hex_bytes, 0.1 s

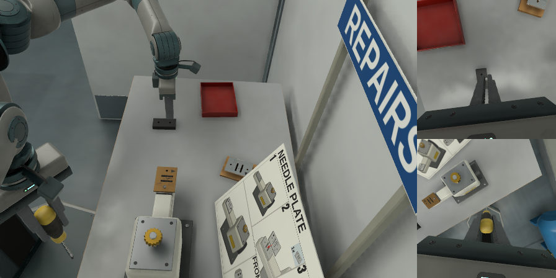R -260 578 286, 0 100 0, -65 0 -76, 29. L -94 792 802, 0 100 0, 6 0 -100, 8. Base. Camera 870, 3 75 66, 100 -4 0

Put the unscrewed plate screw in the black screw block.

800800800800800800FFF7FA7E38627FD7FA809F5A800800800
